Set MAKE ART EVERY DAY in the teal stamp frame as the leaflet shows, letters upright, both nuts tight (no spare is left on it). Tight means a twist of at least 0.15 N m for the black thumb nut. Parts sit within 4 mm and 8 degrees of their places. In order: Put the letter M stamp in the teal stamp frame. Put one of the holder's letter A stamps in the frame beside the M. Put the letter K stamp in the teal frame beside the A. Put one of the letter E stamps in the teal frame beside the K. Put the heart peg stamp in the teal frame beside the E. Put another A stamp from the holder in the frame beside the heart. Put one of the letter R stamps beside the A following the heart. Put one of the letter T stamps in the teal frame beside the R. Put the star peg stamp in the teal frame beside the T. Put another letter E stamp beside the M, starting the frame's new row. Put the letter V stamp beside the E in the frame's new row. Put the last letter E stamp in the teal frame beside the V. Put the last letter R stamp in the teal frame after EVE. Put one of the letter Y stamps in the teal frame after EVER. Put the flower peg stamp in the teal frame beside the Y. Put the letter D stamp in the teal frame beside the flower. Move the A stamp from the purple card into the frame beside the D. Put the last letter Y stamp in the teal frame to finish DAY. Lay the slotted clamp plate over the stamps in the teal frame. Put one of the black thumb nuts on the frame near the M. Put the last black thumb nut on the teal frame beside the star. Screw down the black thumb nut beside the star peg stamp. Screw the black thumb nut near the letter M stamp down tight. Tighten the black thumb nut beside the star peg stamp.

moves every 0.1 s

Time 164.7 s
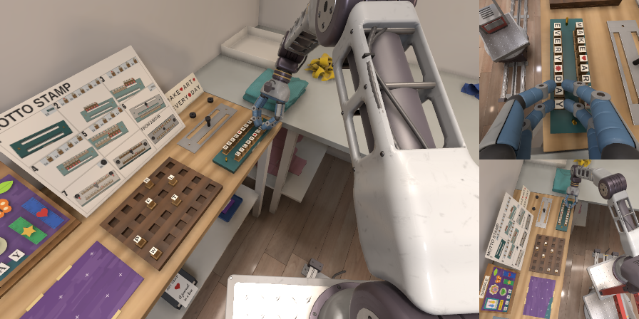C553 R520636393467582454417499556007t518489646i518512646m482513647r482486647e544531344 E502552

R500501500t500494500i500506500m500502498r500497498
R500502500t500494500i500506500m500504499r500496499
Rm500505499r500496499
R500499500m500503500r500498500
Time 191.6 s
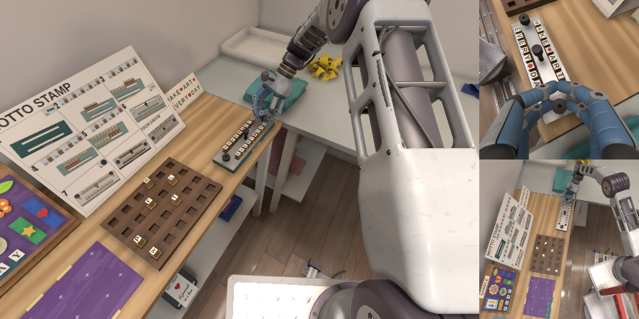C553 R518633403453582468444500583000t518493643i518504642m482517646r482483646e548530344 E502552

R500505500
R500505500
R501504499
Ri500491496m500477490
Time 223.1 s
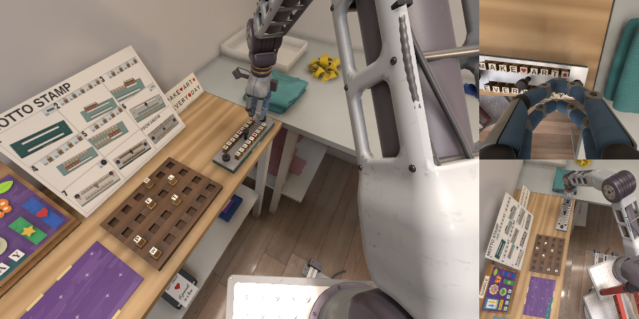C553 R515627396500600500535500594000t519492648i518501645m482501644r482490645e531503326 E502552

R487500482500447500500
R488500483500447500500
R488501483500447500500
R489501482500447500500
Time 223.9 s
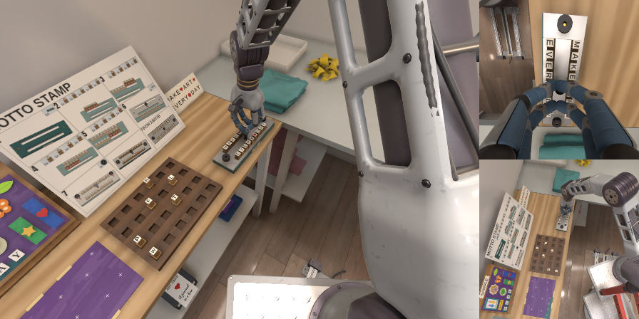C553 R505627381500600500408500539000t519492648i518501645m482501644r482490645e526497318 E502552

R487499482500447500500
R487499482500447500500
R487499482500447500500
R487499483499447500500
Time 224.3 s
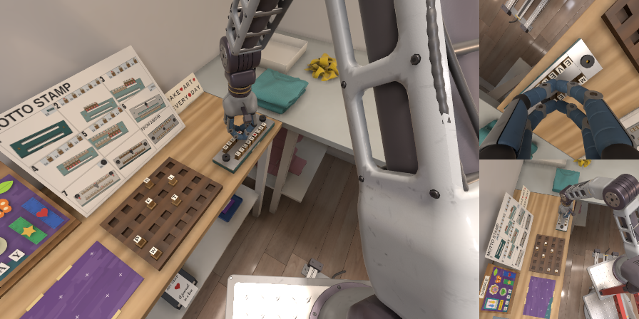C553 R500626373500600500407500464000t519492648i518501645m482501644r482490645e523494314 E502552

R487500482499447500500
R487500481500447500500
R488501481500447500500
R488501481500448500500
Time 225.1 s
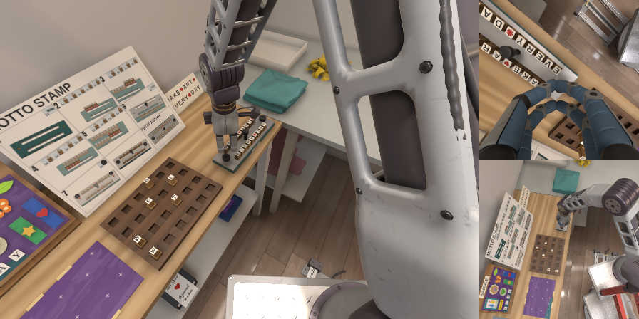C553 R491628359500600500517500402000t519492648i518501645m482501644r482490645e517490308 E502552

R496520496500486500500
R498519499500495500500
R500513500
hold
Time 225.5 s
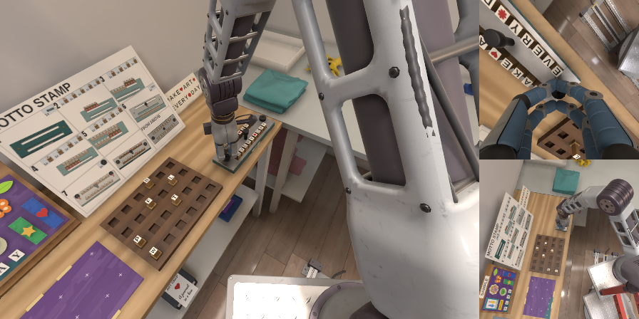C553 R490635359500600500525500403000t519492648i518501645m482501644r482490645e515494311 E502552

hold
hold
R499504500
R498508501500504500500
R499507501500525500500
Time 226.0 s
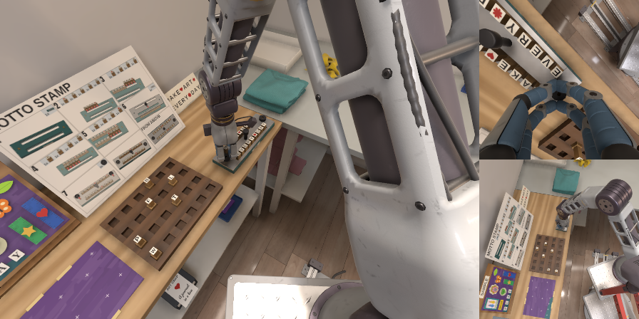C553 R490636359500600500520500402000t519494648i518500644m482501644r482490645e514495312 E502552

R499503501500547500500i500486494
R500503500500560500500
R500502500500563501500i500488494
R499502499500563501500
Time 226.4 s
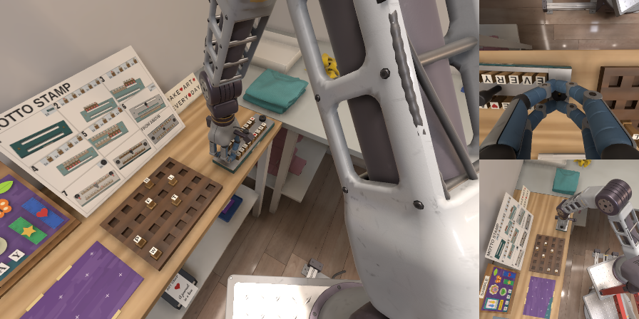C553 R490637359500600500440500420000t519491648i518499644m482501644r482490645e514496312 E502552

R499501499500563500500
R499501500500563500500
R499500500500563500500
R499500500500563500500
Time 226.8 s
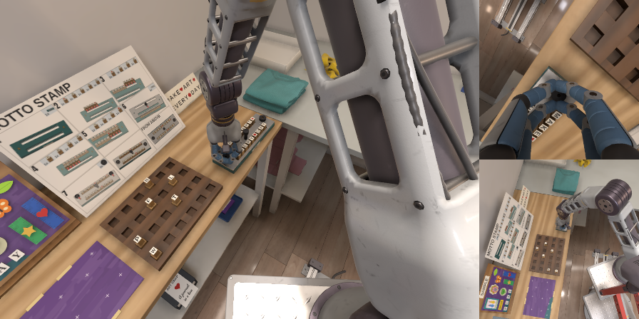C553 R490637359500600500400500497000t519491649i518500644m482500644r482489645e514496312 E502552

R499500500500563500500
R500500500500562500500
R500500500500562500500
R500501500500563500500
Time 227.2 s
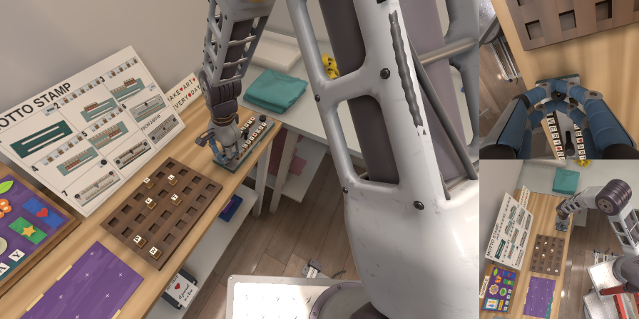C553 R489637359500600500435501576000t519491649i518500644m482501644r482490645e514496312 E502552

R500501500500563500500
R500501500500562500500
R500501500500562500500
R500501499500563500500
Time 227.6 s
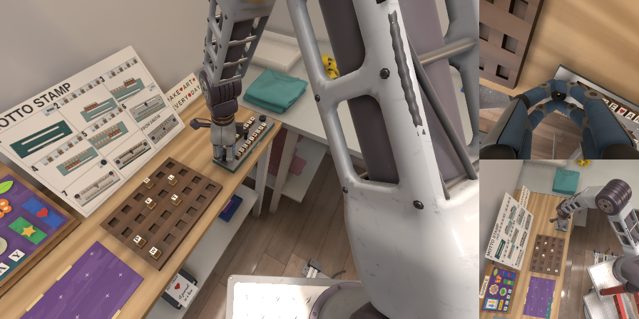C553 R490637359500600499519501598000t519491649i518500644m482501644r482490645e514496312 E502552

R500501499500563500500
R500501499500562500500
R500502500500562500500
R500501500500562500500
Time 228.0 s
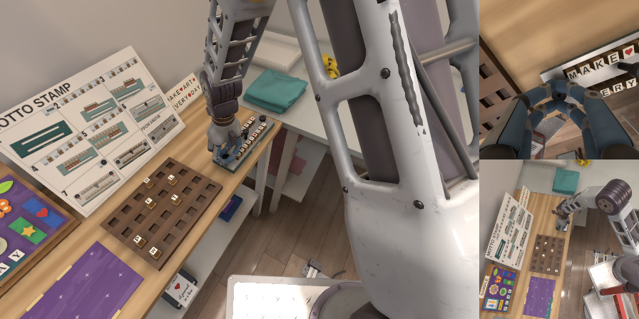C553 R490637359500600500589500546000t519491649i518500644m482501644r482490645e514496312 E502552

R500501500500562500500
R500501500500563500500
R500501499500563500500
R500502500500562499500
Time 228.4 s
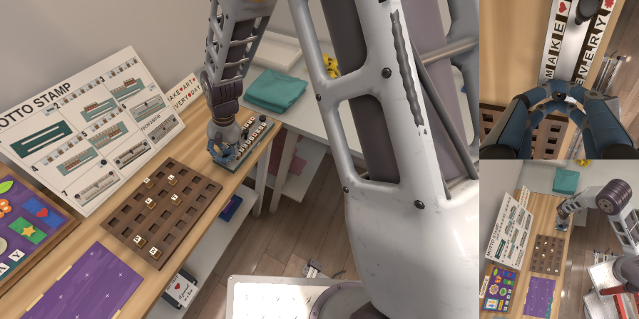C553 R490637359499600500591501459000t519491649i518500644m482501644r482490645e514495312 E502552

R499502500500558499500
R499501500500537500500
R499501500500515500500
hold
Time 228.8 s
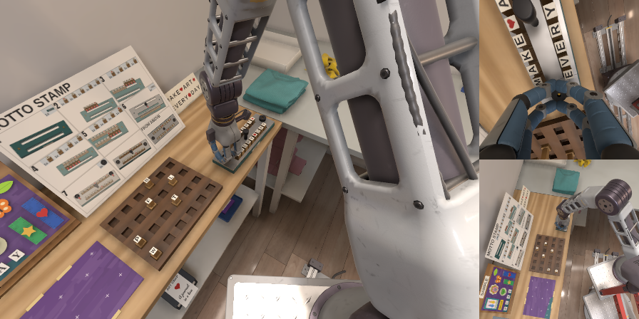C553 R490637359500600500564500423000t519491649i518500644m482501644r482490645e514496312 E502552

hold
R499498499500474500500
R499496499500449500500
R499497499500438501500
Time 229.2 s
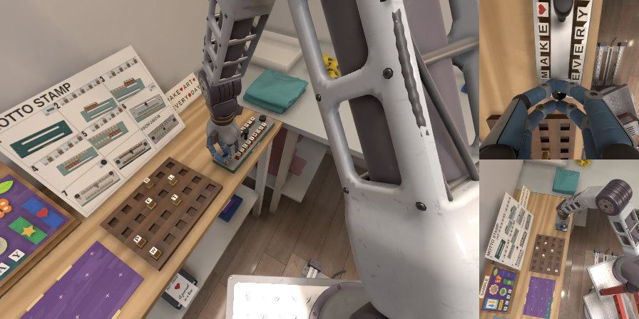C553 R490636359500600500591500459000t519492648i518501644m482501644r482490645e514495312 E502552

R500499500500438501500
R500500500500438500500
R499500500500437500500
R500500500500437500500
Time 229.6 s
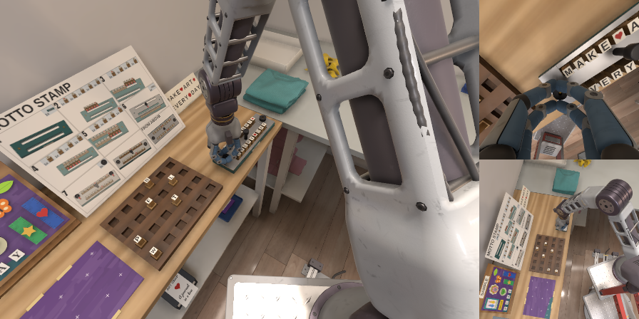C553 R489636359500600500588500547000t519492648i518501644m482501644r482490645e514495311 E502552

R500500501500438500500
R500500501500438500500
R500501500500438500500
R501500500500438500500
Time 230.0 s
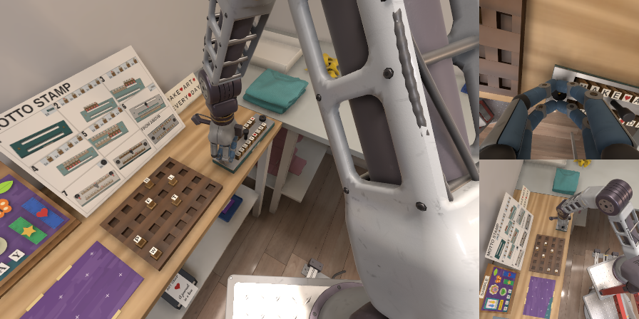C553 R489636359500600500519500598000t519492648i518501644m482501644r482490645e514495312 E502552

R501500500500438500500
R501500501500438500500
R500500500500437500500
R500499500500437500500
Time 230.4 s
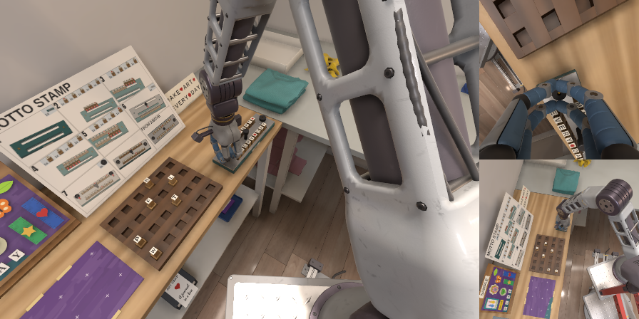C553 R490636359500600500435500576000t519492648i518501644m482501644r482490645e514495312 E502552

R500499500500438500500
R500500500500438500500
R500500500500438500500
R500500500500438500500
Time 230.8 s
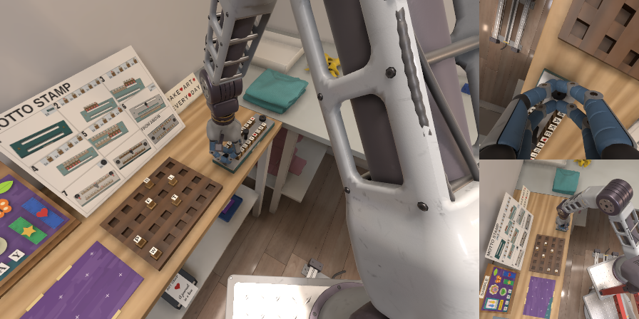C553 R490636359500600500400500497000t519492648i518501644m482501644r482490645e515495311 E502552

R500500501500438500500
R500500501500437499500
R500500500500437499500
R500500499500438500500
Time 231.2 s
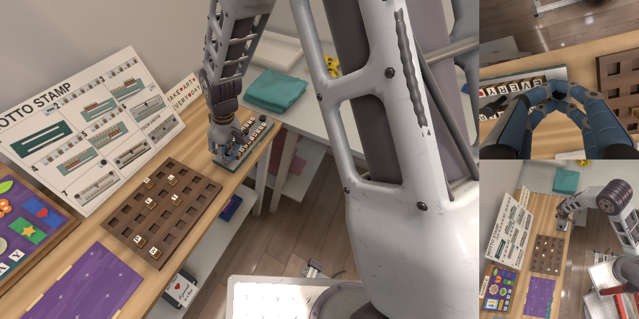C553 R490636359500600500441500419000t519492648i518501644m482501644r482490645e514495312 E502552

R500500499500438500500
R500500500500438500500
R500500500500442500500
R500502500500463500500
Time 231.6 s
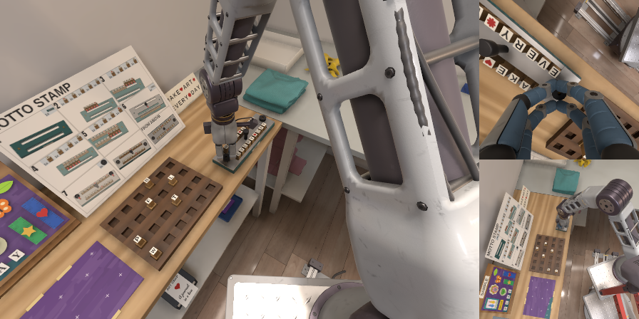C553 R490636359500600500520500402000t519492648i518501644m482501644r482490645e514495312 E502552

R499504500500489500500
R499504500500522500500
R500502500500548500500
R500502500500560500500
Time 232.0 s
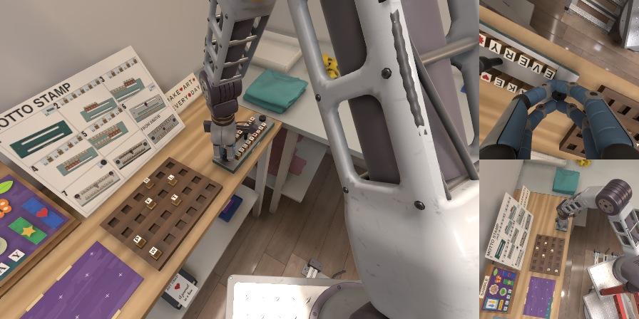C553 R490636359500600500482500402000t519491648i518500644m482501644r482490645e514495312 E502552

R499502500500563500500
R499502500500564500500
R499502500500564500500
R499502500500563500500
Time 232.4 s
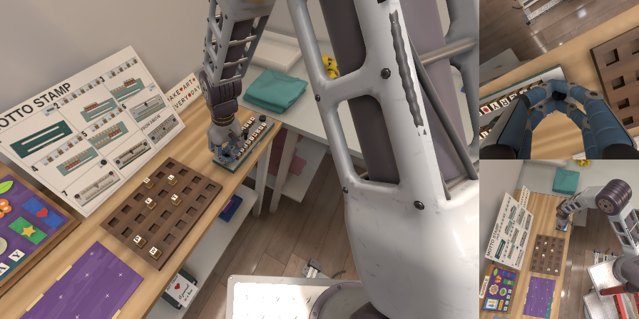C553 R490637359501600500412500453000t519491648i518500644m482501644r482490645e514495312 E502552

R499502500500563500500
R499502500500564500500
R500502500501564500500
R500501500501563500500
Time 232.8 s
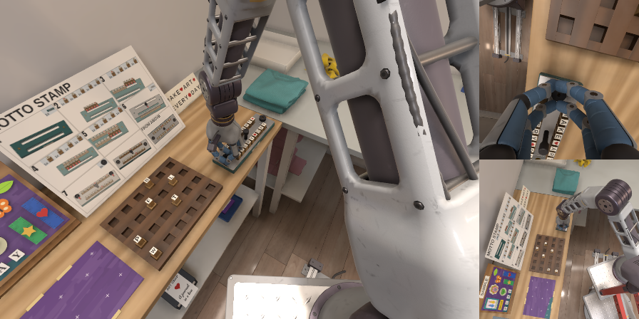C553 R490637359501600500408501540000t519491648i518500644m482501644r482490645e514496312 E502552

R499501500500563500500
R499502500500564501500
R500502500500564500500
R500502500500563500500
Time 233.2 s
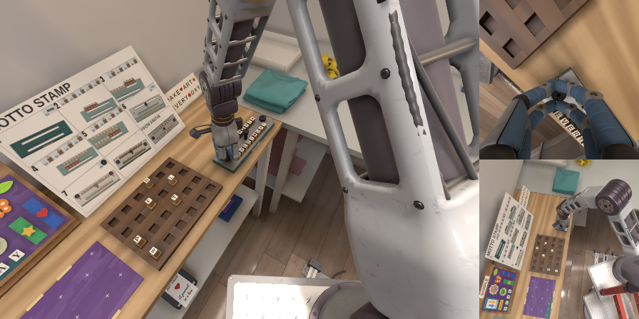C553 R489637359500600500474500597000t519491648i518500644m482500644r482489645e514496312 E502552

R500502500500563500500
R500502499500563500500
R500502499500564500500
R500502499500564500500
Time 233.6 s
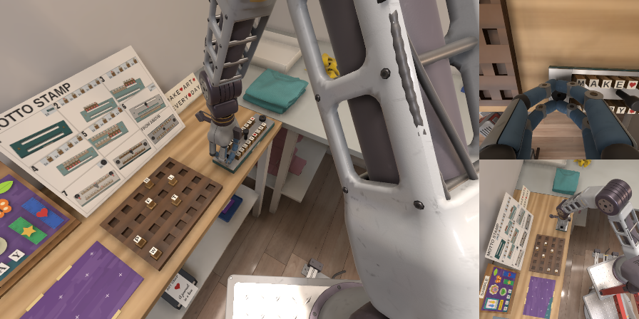C553 R490637359500600500560500580000t519492648i518501644m482501644r482490645e514496312 E502552

R500502499500563500500
R500502499500563500500
R500502499500564500500
R500502499500564500500
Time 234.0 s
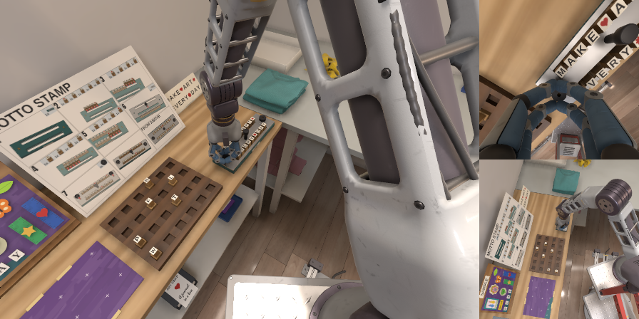C553 R490637359500600500600500503000t519492648i518501644m482501644r482490645e514495312 E502552

R499503499500563500500
R499503499500563500500
R499502499500559500500
R499502499500539500500
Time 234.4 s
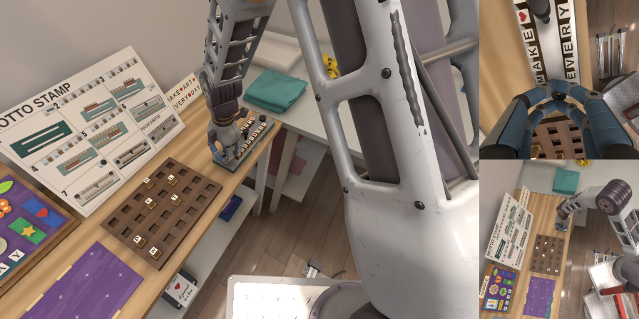C553 R490637359500600501569500428000t519492648i518501644m482501644r482490645e514495312 E502552

hold
hold
hold
R499500500499476500500
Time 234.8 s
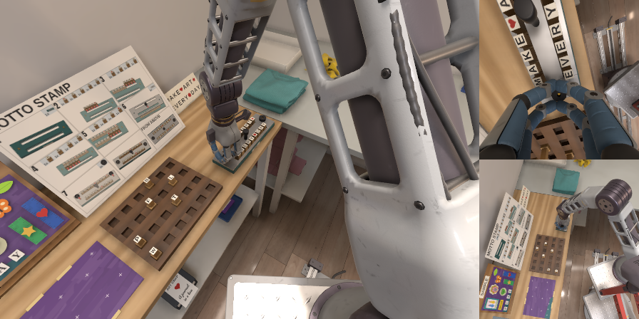C553 R490637359500600500567500426000t519492648i518501644m482501644r482490645e514495312 E502552

R499497500499451500500
R499497501500439500500
R500498500500438500500
R501500500500438500500
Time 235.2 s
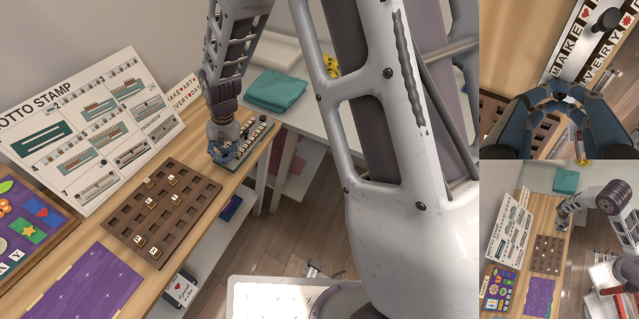C553 R490636359500600500600500503000t519492648i518501644m482501644r482490645e514495312 E502552

R500500500500438500500
R500501501500438500500
R499501501500437500500
R500500500500437500500
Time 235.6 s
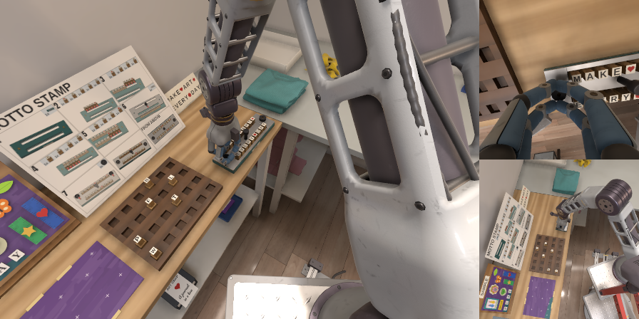C553 R490636359500600500560500580000t519492648i518501644m482500644r482489645e514495312 E502552

R500499499500438500500
R500500499499438500500
R500500499499438500500
R500500500500438500500
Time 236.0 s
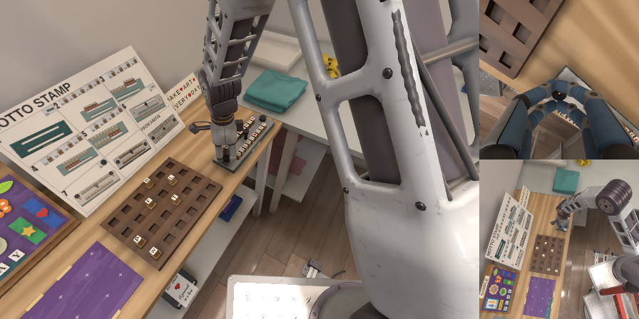C553 R489636359500600500475500597000t519492648i518501644m482500644r482489645e514495312 E502552

R500500500500438500500
R500501500500437500500
R500500500500437500500
R500499501500438500500
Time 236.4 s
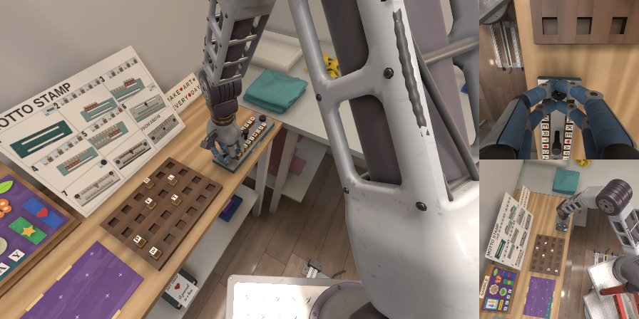C553 R489636359500600500408500540000t519492648i518501644m482500644r482489645e514495312 E502552

R500500501500438500500
R500500500500438500500
R500500499500438500500
R500500500500438500500
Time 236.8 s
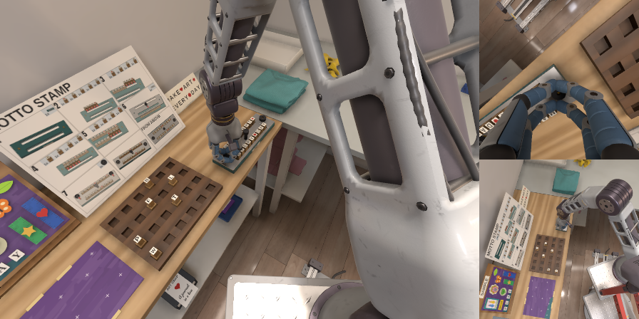C553 R490636359500600500411500454000t519492648i518501644m482500644r482489645e514495312 E502552

R500501500500437500500
R500500500500437500500
R500500500500438499500
R499500500500438499500
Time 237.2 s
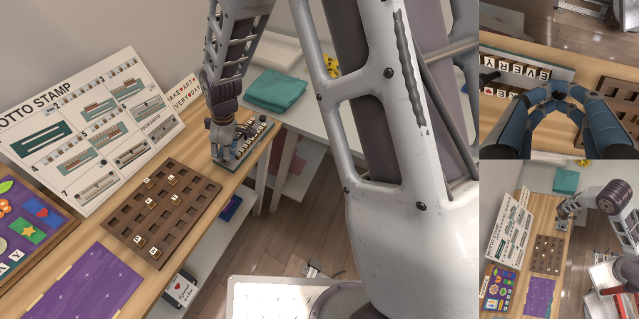C553 R490636359500600500481500402000t519492648i518501644m482500644r482489645e514495312 E502552

R499500500500442500500
R499502500500463500500
R500504500500489500500
R500504500500522500500i500485494
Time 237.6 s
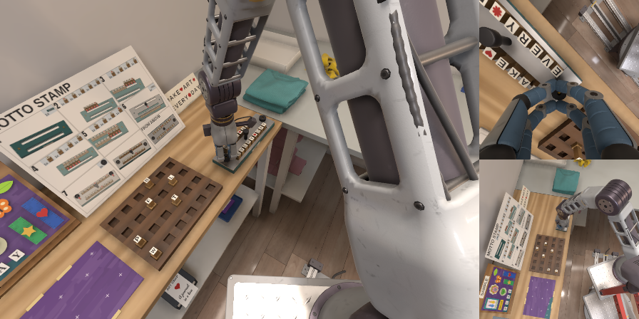C553 R490637359500600500521500402000t519491648i518500644m482500644r482489645e514495312 E502552

R500504500500548500500
R500503499500561500500
R500503499500563501500i500488495
R499503500500563501500i500489494
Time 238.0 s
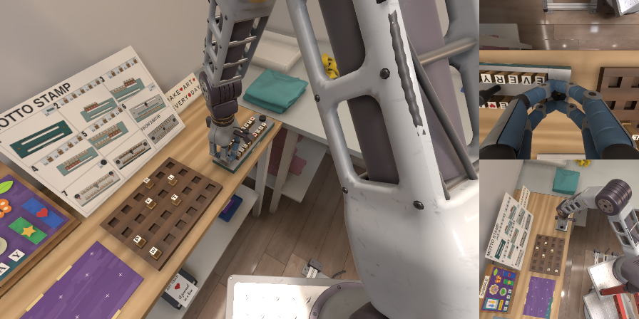C553 R490637359500600500441500419000t519490649i518499644m482500644r482489645e514496312 E502552

R499502501500564500500
R499502501500564500500
R499502500500564500500
R499501500500564500500
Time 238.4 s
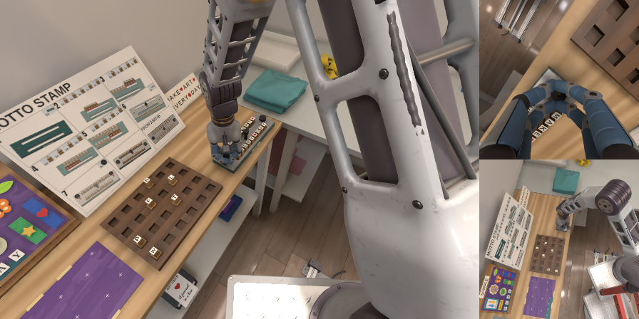C553 R490637359501600500400501496000t519491649i518500644m482500644r482489645e514496312 E502552

R499501500500563500500
R500501500501563500500
R500502500500563500500
R501502499500564501500
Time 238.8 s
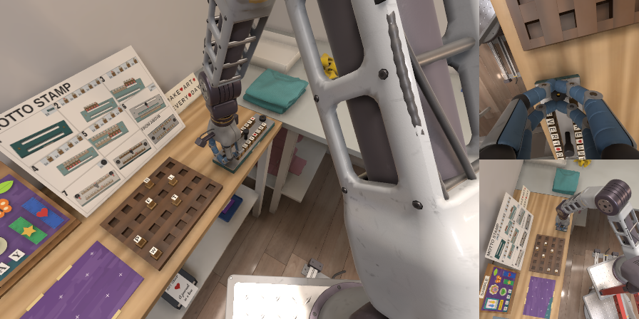C553 R489637359500600500435500576000t519491649i518500644m482501644r482490645e514496312 E502552

R501502499500564500500
R501502499500563500500
R500502500500563500500
R500502500500563500500
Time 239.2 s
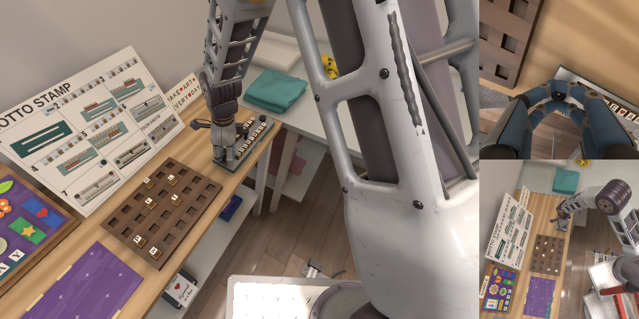C553 R490637359500600500519500598000t519491649i518500644m482501644r482490645e514496312 E502552

R500502500500563500500
R500502500500564500500
R500502499500564500500
R500502499500563500500
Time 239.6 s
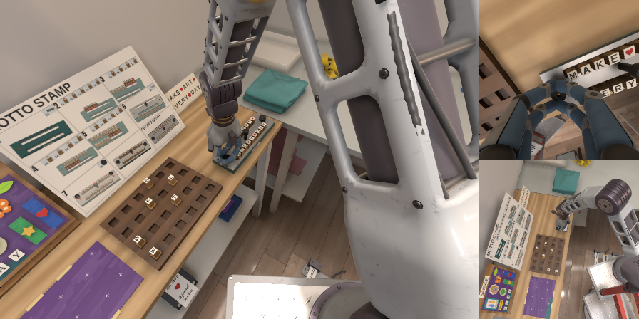C553 R490637359500600500589500546000t519491649i518500644m482501644r482490645e514496312 E502552

R500502500500563500500
R499502500500563500500
R499502500500563500500
R499502500500563500500
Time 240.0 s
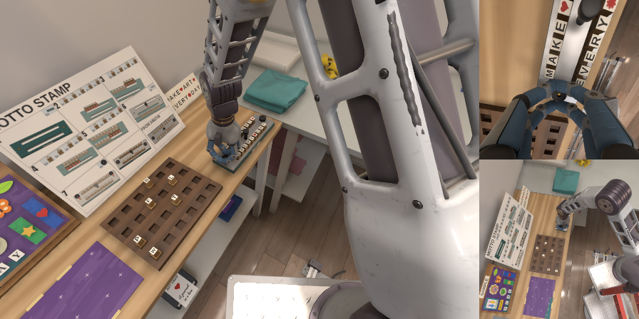C553 R490637359500600500592500460000t519491648i518501644m482501644r482490645e514496312 E502552

R499502500500560500500
R499502500500539500500
R499502500500516500500
hold
